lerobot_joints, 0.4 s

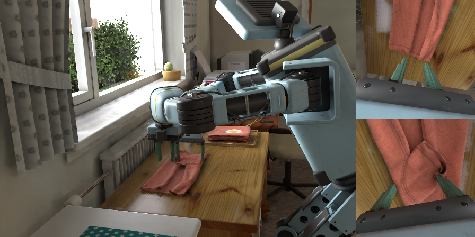R joints 105 23 -98 92 78 -78 -21, 500 -84 34, 0 0 -100, 100 3 0, 98. L joints 113 40 -91 100 86 -86 -30, 516 190 132, 0 -1 -100, -100 0 0, 40. Torso joints 395. Base. Camera 123 1335 586, 28 -93 -25, -96 -27 -5
{"right_j1.pos": 105.0, "right_j2.pos": 23.4, "right_j3.pos": -97.6, "right_j4.pos": 92.3, "right_j5.pos": 77.5, "right_j6.pos": -78.2, "right_j7.pos": -20.9, "right_grip.pos": 89, "left_j1.pos": 113.0, "left_j2.pos": 40.2, "left_j3.pos": -91.4, "left_j4.pos": 100.5, "left_j5.pos": 85.9, "left_j6.pos": -85.8, "left_j7.pos": -29.7, "left_grip.pos": 37, "t1.pos": 394.8, "forward.pos": 0.0, "left.pos": 0.0, "turn_left.pos": 0.0}

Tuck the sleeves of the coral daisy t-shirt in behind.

{"right_j1.pos": 104.4, "right_j2.pos": 22.9, "right_j3.pos": -98.9, "right_j4.pos": 91.2, "right_j5.pos": 77.2, "right_j6.pos": -76.6, "right_j7.pos": -19.9, "right_grip.pos": 89, "left_j1.pos": 112.8, "left_j2.pos": 40.2, "left_j3.pos": -91.5, "left_j4.pos": 100.4, "left_j5.pos": 85.8, "left_j6.pos": -85.7, "left_j7.pos": -29.7, "left_grip.pos": 37, "t1.pos": 395.9, "forward.pos": 0.1, "left.pos": -0.1, "turn_left.pos": 0.0}
